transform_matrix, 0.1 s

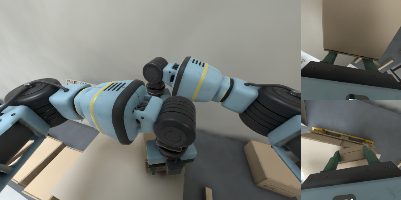R 551 -4 270, 2 -1 -100, 17 -99 1, 71. L 341 -39 255, 0 -1 -100, 17 -99 1, 70. Base. Camera 206 3 612, 80 3 -60, 4 -100 0
right matrix: 0.986 0.167 0.022 0.551 0.167 -0.986 -0.009 -0.004 0.020 0.013 -1.000 0.270; gripper: 0.071
left matrix: 0.986 0.166 -0.004 0.341 0.166 -0.986 -0.007 -0.039 -0.005 0.006 -1.000 0.255; gripper: 0.070
base: 0.000 0.000 0.000

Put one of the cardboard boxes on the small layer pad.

right matrix: 0.992 0.124 0.004 0.541 0.124 -0.992 -0.019 0.003 0.002 0.020 -1.000 0.272
left matrix: 0.993 0.115 0.004 0.352 0.115 -0.993 -0.006 -0.024 0.004 0.007 -1.000 0.258
